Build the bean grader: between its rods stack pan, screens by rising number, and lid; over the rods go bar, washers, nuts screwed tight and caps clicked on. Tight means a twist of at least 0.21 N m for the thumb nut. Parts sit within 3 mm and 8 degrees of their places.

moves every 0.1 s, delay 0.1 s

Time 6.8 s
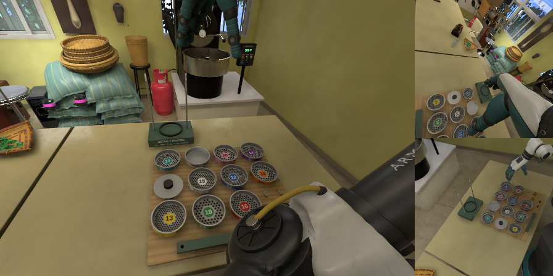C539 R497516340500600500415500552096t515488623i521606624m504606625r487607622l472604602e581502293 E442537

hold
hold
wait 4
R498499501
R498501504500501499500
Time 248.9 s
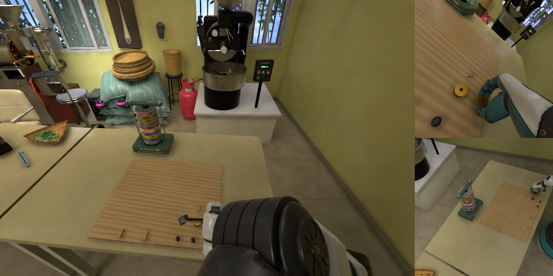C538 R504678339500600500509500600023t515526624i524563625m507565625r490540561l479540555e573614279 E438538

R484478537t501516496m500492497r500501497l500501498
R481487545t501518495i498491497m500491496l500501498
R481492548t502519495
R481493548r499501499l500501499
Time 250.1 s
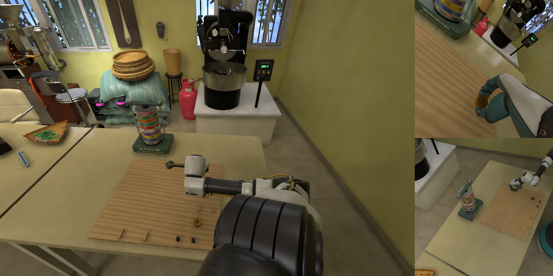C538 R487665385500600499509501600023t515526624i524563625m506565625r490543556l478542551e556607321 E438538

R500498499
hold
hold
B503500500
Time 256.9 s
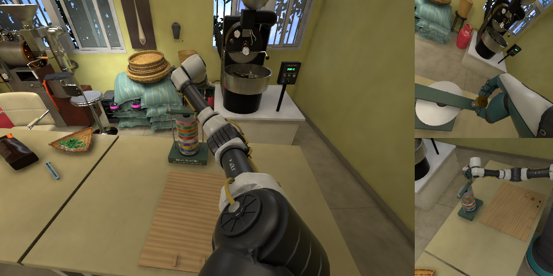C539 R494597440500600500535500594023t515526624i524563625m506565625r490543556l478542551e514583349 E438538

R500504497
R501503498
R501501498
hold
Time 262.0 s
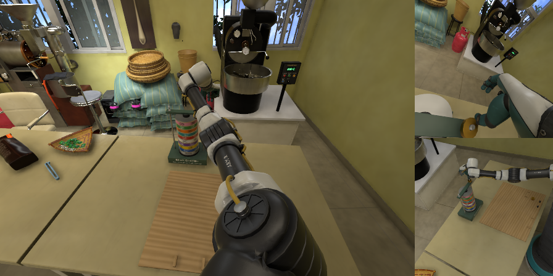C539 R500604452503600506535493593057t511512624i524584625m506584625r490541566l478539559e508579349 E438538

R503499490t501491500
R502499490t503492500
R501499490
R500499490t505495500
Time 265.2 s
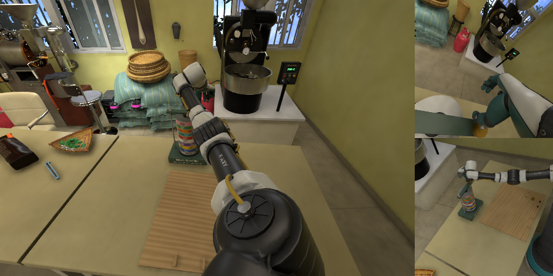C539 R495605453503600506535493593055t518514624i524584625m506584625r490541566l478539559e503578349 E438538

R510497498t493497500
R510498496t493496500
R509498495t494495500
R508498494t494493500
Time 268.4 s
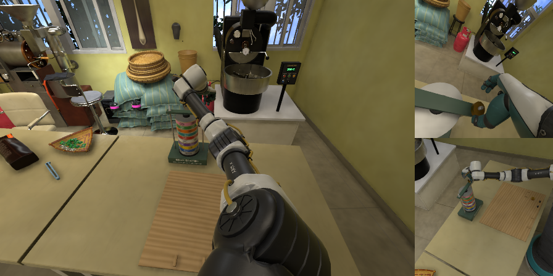C538 R495604445503600506535494594063t516506624i524584625m506584625r490541566l478539559e515586348 E438538

R495498504
R496497505t502508500
R498497506
R499498506t500509500
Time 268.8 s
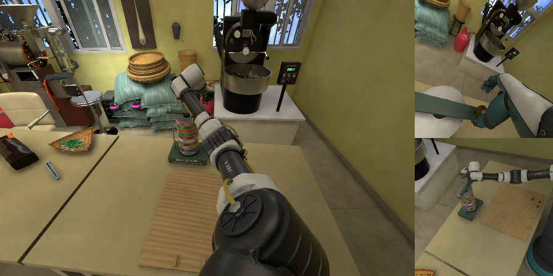C538 R493604447503600506535494594063t517507624i524584625m506584625r490541566l478539559e510585348 E438538

R501498506
R502498506t498508500
R503497506t497507500
R504498505t496506500
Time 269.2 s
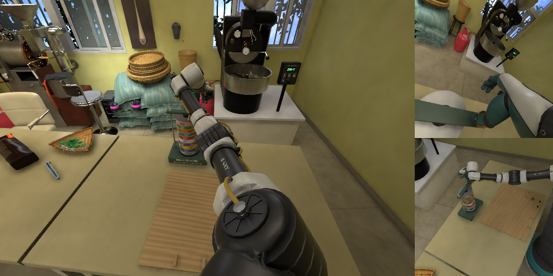C538 R493604450502600506535494593059t519511624i524584625m506584625r490541566l478539559e506582349 E438538

R505498504t495504500
R506498502t495502500
R507497502t495501500
R509497502t495500500
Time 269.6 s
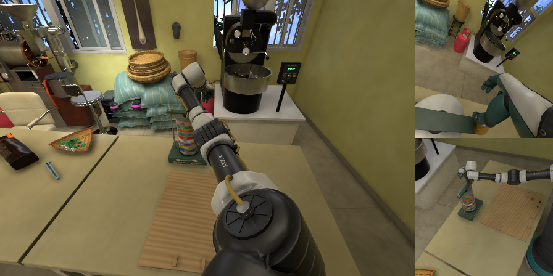C539 R494605452502600506535494593056t517513625i524584625m506584625r490541566l478539559e503579349 E438538

R509497501t494499500
R509498499t494498500
R510498497t494496499
R510498496t494495499
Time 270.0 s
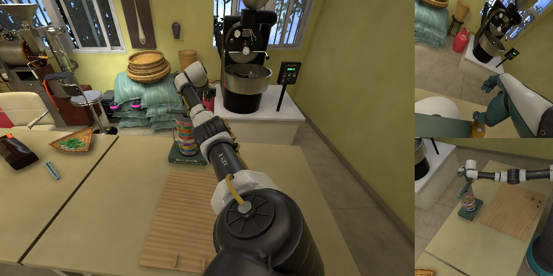C539 R496604453503600506535493593055t516514625i524584625m506584625r490541566l478539559e503577349 E438538

R509498495t494494499
R508498494t494492499
R508499493t495492500
R508499492t496491500
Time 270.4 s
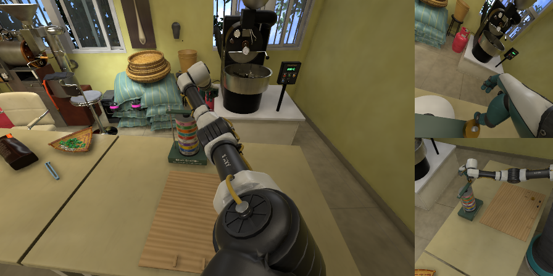C539 R499604453503600506535493593056t513513624i524584625m506584625r490541566l478539559e506578349 E438538

R506499491t498491500
R504499490t500492500
R503499490t501492499
R502499490t503493500
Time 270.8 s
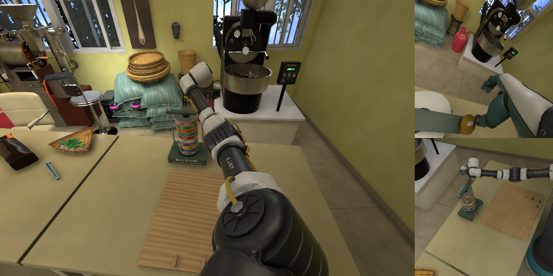C539 R501604451503600506535493593060t510509624i524584625m506584625r490541566l478539559e511581349 E438538

R501498490t504494500
R500498490t505495500
R499498490
R498498491t504500500
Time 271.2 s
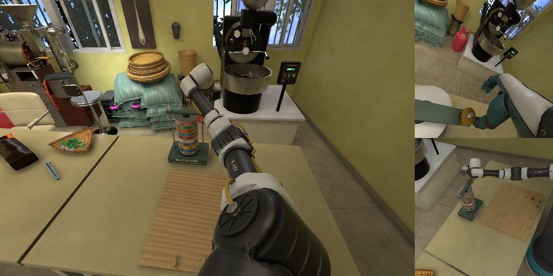C539 R501604448503600506535493594066t513504624i524584625m506584625r490541566l478539559e517584348 E438538

R497498492t504502500
R496499493t503503500
R495498493t503503500
R494498494
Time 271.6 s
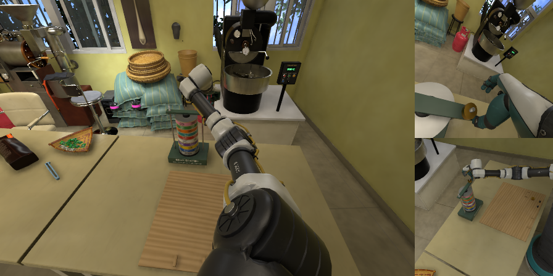C539 R500604446503600506535493594063t514506624i524584625m506584625r490541566l478539559e520585348 E438538

R493498495t503501501
R492498496t503501501
R491498496
R492499498t504502500
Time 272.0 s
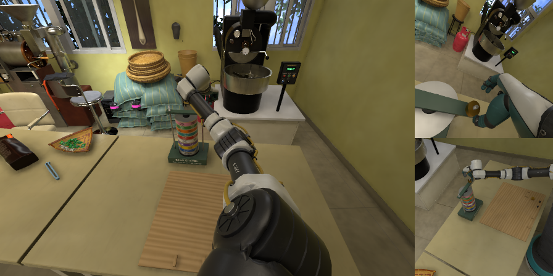C539 R498604444503600506535493594062t514507625i524584625m506584625r490541566l478539559e519586348 E438538

R492498500
R493498502
R493498502t505504500
R494498503
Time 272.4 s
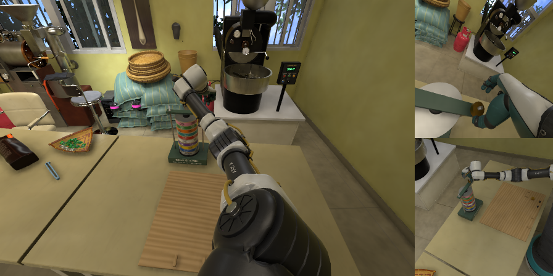C538 R495604445503600506535493594064t514505624i524584625m506584625r490541566l478539559e515586348 E438538

R494498504t504506500
R496498505
R497498505t502507500
R498498506t501507500
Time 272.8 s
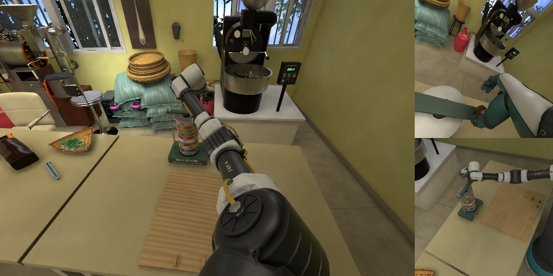C538 R493604447503600506535494594063t518506624i524584625m506584625r490541566l478539559e510585348 E438538

R500498506t499507500
R502498506t498507500
R503498505t497507500
R504498504
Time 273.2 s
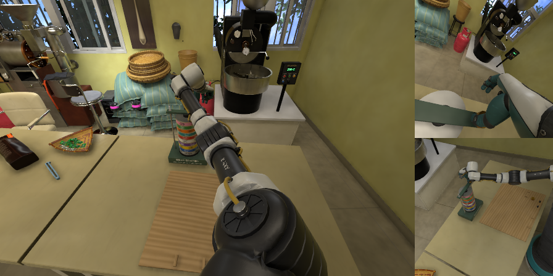C538 R493604450503600506535494593061t519508624i524584625m506584625r490541566l478539559e506582349 E438538

R505498504t496506500
R506497503t495505500
R507498502t494504500
R508498501t494502500
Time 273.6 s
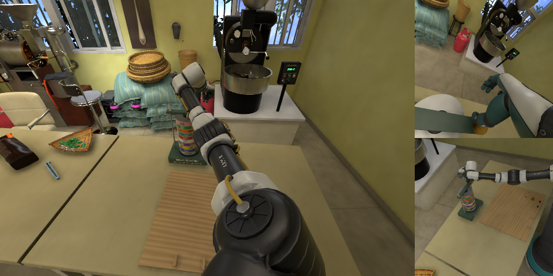C539 R494604452502600506535494593057t518512625i524584625m506584625r490541566l478539559e503579349 E438538

R509498501t494500500
R510498500t493498500
R510498498
R510498496t494496499
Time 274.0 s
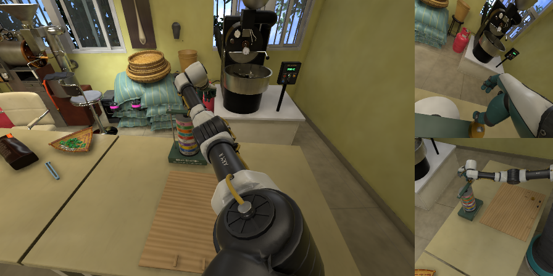C539 R497604453503600506535493593055t516514625i524584625m506584625r490541566l478539559e503577349 E438538

R509498495t495495499
R508498494t496493499
R508499493t496493499
R507498492t497492500
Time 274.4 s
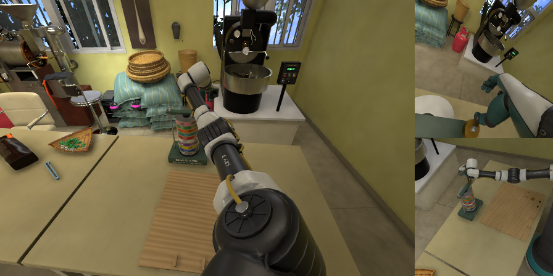C539 R499604453503600506535493593056t513513624i524584625m506584625r490541566l478539559e506578349 E438538

R506499491t498492500
R504499490t500492500
R503499490t501493500
R502498490t502494500
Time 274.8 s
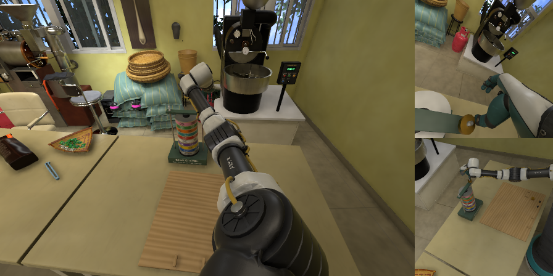C539 R501604451503600506535493593060t511509624i524584625m506584625r490541566l478539559e512581349 E438538

R501498490t503494500
R500498490t504495500
R498498490t504497500
R498498491t504499500
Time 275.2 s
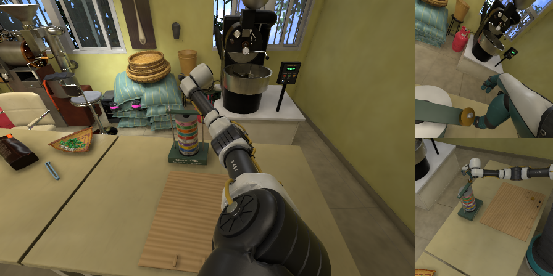C539 R501604448503600506535493594065t513504624i524584625m506584625r490541566l478539559e517584348 E438538

R497498492t504501500
R496498493
R495498493t503502500
R494498494
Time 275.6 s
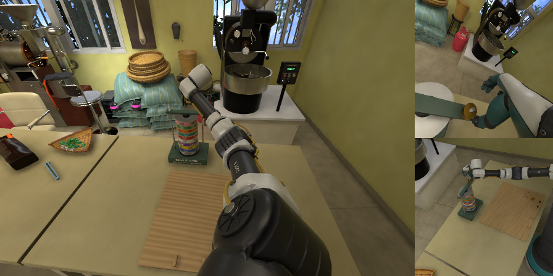C539 R500604446503600506535493594063t514506624i524584625m506584625r490541566l478539559e520585348 E438538

R493498495t503501500
R492498496t503501500
R492498497t504501500
R492498498
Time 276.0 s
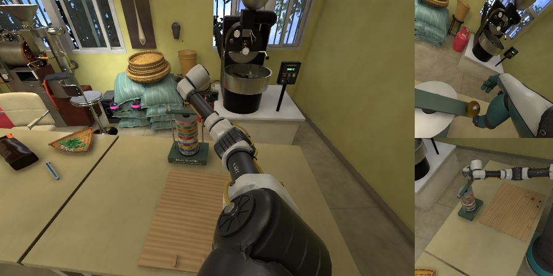C539 R498604444503600506535493594062t514507624i524584625m506584625r490541566l478539559e519586348 E438538

R492498500t504502500
R494498500t505503501
Rt505504501
Rt504505501
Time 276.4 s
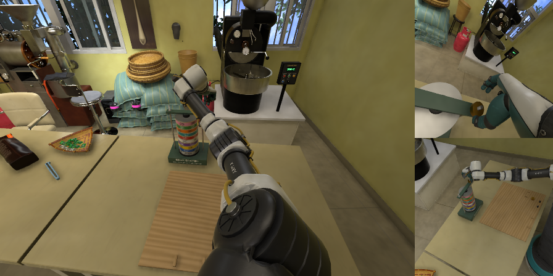C538 R495604445503600506534493594063t515506624i524584625m506584625r490541566l478539559e516586348 E438538

hold
Rt503506500
R500494498
R499487494t503506500
R497475490t502506500
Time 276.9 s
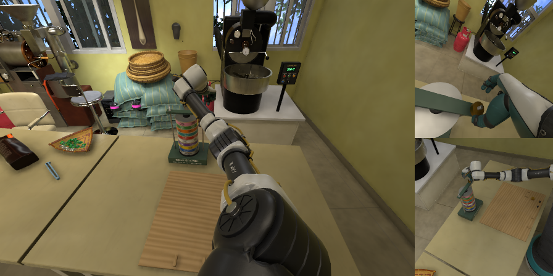C538 R495604444503600506535494594062t516507625i524584625m506584625r490541566l478539559e516586348 E438538

R494464484500499500500
R488466474499498500500t498500500
R482479460499496500500t497498500
R476494452499495500500t497497500
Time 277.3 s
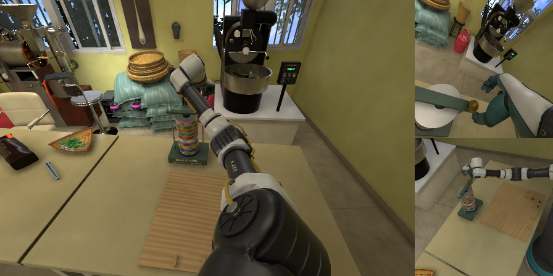C539 R493593439503600506534493594057t518512625i524584625m506584625r490541566l478539559e517584348 E438538

R474504450498495501500
R473512452498496501500
R472519455498496501500
R471527459498496500500
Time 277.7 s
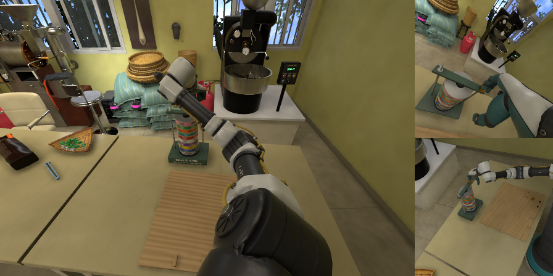C538 R484593423502600505528494596059t515510625i524584625m506584625r490541566l478539559e526588346 E438538

R471533463498497500500
R473537466498497500500
R477539467498498500500
R484540466498498500500
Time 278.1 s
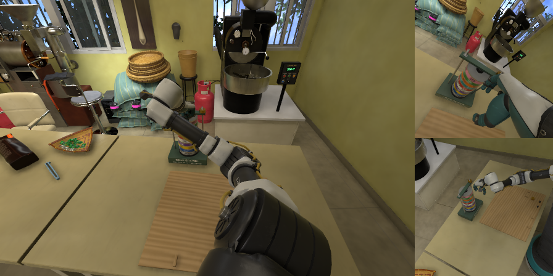C538 R472606405501600504523496597060t515510625i524584625m506584625r490541566l478539559e523600340 E438538

R491540463499498501500
R500539461499497501500
R508537461
R515536460499498500500
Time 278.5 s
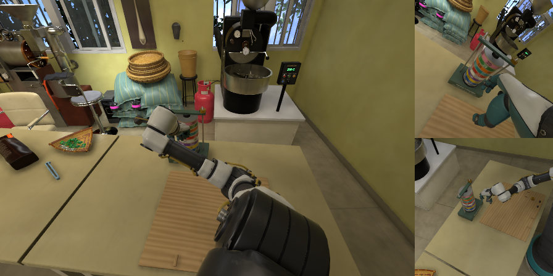C538 R468621393501600503521497598060t515510625i524584625m506584625r490541566l478539559e526612331 E438538

R520533460499497500500
R524531461
R527530462499498500500
R528529462499498500500
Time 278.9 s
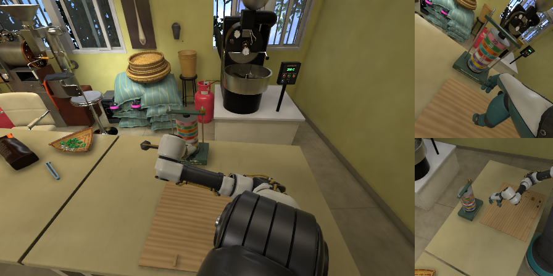C538 R475637376501600502517498598060t515510625i524584625m506584625r490541566l478539559e545612324 E438538

R528529462499497500500
R527529462
R527529462499498500500
R527530462499498500500
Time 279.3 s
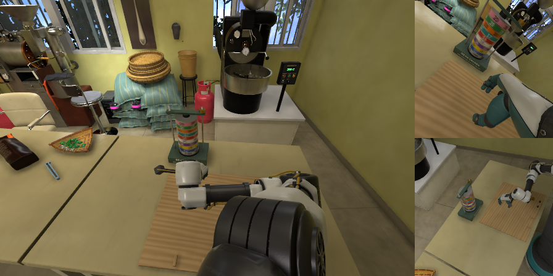C538 R487649361500600502514498599060t515510625i524584625m506584625r490541566l478539559e563602320 E438538

R528529462499497500500
R528529463
R526528464499498499500
R522525469499498499500
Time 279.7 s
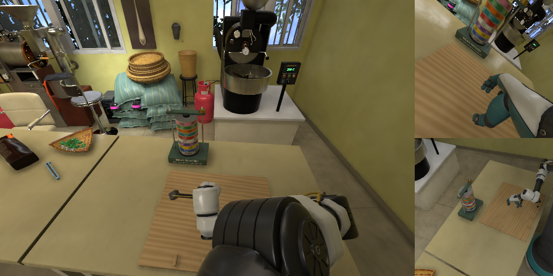C538 R499661347500600501511499599060t515510625i524584625m506584625r490541566l478539559e575605302 E438538

R517518476
R510511485
R504504493
hold
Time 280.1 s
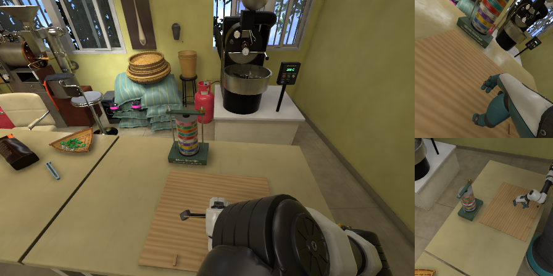C538 R507669337501600500509500600060t515510625i524584625m506584625r490541566l478539559e579607285 E438538

hold
R498499500
B499500500
B492500500
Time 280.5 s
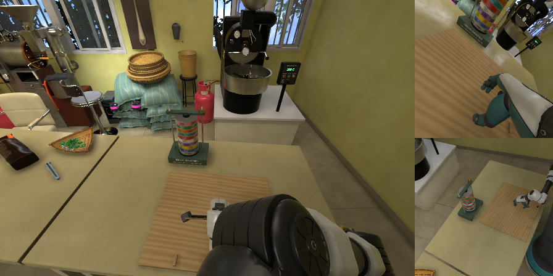C538 R507669337501600500509500600060t515510625i524584625m506584625r490541566l478539559e579607284 E438538

B479500500
B464499499
B453499499
B445499499
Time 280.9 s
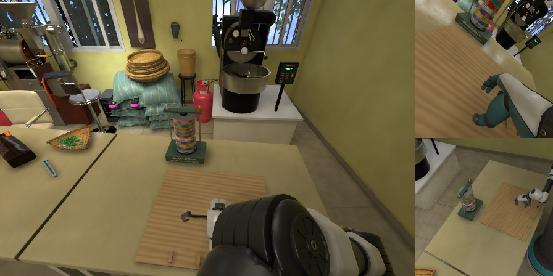C539 R509670336501600499509500600060t515510625i524584625m506584625r490541566l478539559e585606282 E438538

B443499499
B445500499
B451500499
B462499500
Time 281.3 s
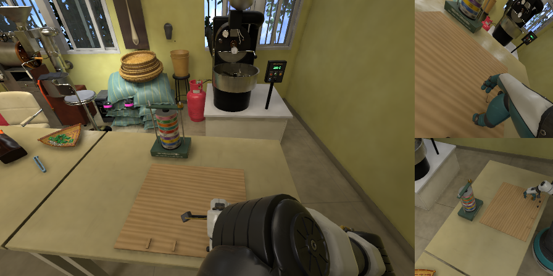C538 R507669337500600500509500600060t515510625i524584625m506584625r490541566l478539559e578607285 E438538

B475499500
hold
hold
hold
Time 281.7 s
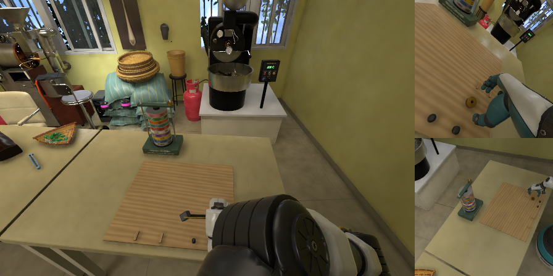C538 R505669338500600500509500600060t515510625i524584625m506584625r490541566l478539559e575608286 E438538

hold
hold
hold
hold
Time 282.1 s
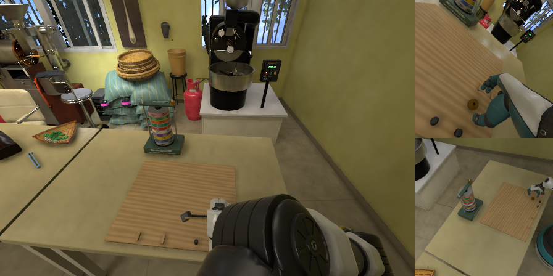C538 R508669337501600500509500600060t515510625i524584625m506584625r490541566l478539559e580607284 E438538

hold
hold
hold
hold
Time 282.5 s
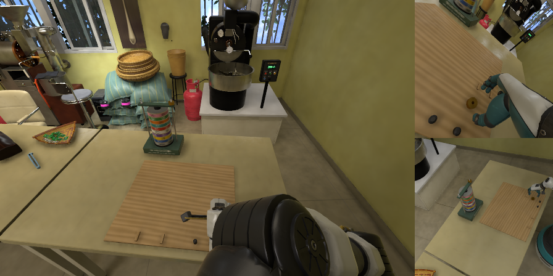C538 R507669337501600500509500600060t515510625i524584625m506584625r490541566l478539559e579607284 E438538

R497505499t500504500i500494501m500495501
R496512500
R496515500t500505500i500495500m500495500
R496514500t500504500i500496500m500496500
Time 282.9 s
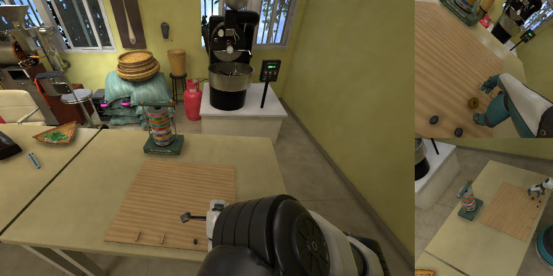C538 R506672337501600500509500600054t515512625i524580626m506581626r490541566l478539559e577609282 E438538

R497513500500499500500t500504500
R498512500i500497500m500498500
R499511500t501512498i499493499m500493498r500500498l501500498
R498510499t500501500i500500499m500499500r500499500l501500500
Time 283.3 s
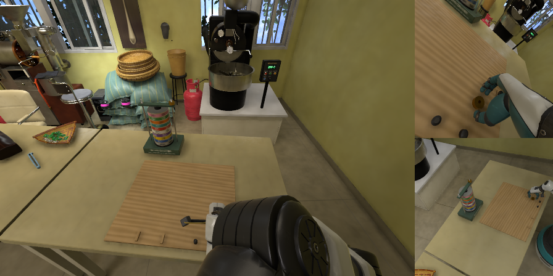C538 R506678337501600500509500600045t515516625i524576626m506577626r490541566l478539559e575613278 E438538

R499507499i500502500m500501500
Rr500500501
hold
hold
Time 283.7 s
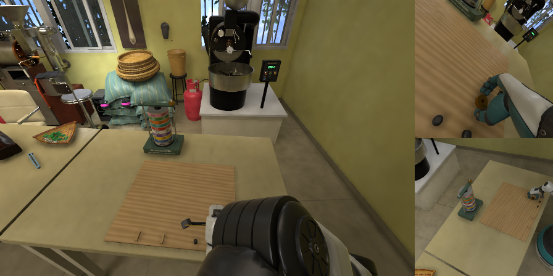C538 R506681337500600500509500600042t515519624i524576625m506576625r490540566l479539559e574614276 E438538

Rt500505500i500495500m500495500
hold
Rt500506500i500495500m500495500
Rt500505500i500495500m500495500
Rt500505500i500495500m500495500
